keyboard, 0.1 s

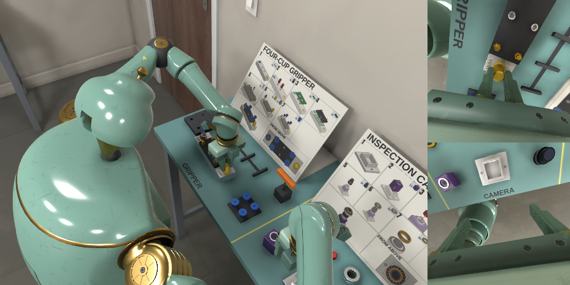R 184 832 372, -1 100 0, 50 0 -87, 110. L 40 966 795, 0 100 0, 81 0 59, 20. Base. Camera 1828, 0 73 68, 100 0 0

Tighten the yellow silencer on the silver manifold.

L> d1 e12 x20
